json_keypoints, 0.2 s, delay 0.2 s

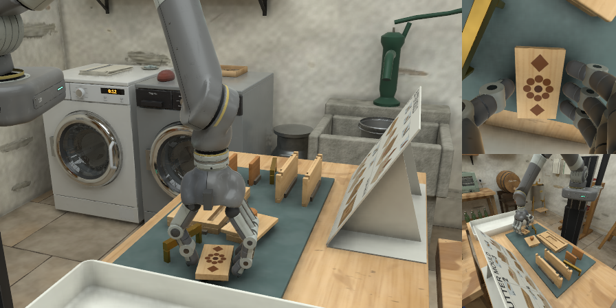R 538 -250 40, 2 0 -100, 99 -10 2, 63, tips 0 -45 176, 30 42 178, 0 42 178, -30 42 178. Base. Camera 570 -1037 502, 0 95 -32, 100 0 -1
{"arm": {"points": [534.8, -250.2, 160.0, 496.1, -245.7, 39.1, 579.0, -254.2, 41.0], "thumb": [0.0, -44.6, 175.8], "index": [30.3, 42.1, 178.0], "middle": [0.0, 42.1, 178.0], "ring": [-30.3, 42.1, 178.0]}, "base": [0.0, 0.0, 0.000]}

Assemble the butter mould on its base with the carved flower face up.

{"arm": {"points": [534.7, -250.2, 160.1, 508.1, -247.0, 39.4, 566.8, -253.0, 40.7], "thumb": [0.0, -28.1, 173.1], "index": [30.3, 31.8, 176.8], "middle": [0.0, 31.8, 176.8], "ring": [-30.3, 31.9, 176.8]}, "base": [0.1, 0.0, 0.000]}
